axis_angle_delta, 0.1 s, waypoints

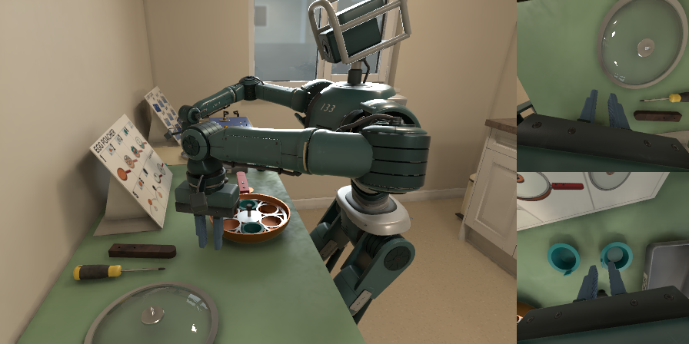R 507 -271 68, 0 0 -100, 6 -100 0, 20. L 441 329 147, 0 0 -100, 93 -36 0, 21. Base. Camera 420 859 514, -13 -91 -38, -99 14 0

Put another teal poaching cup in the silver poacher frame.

right position: 0.1 0.0 0.0; rotation: -0.01 0.80 0.60 0.1
left position: 0.0 0.0 0.0
base: 0.0 0.0 0.0
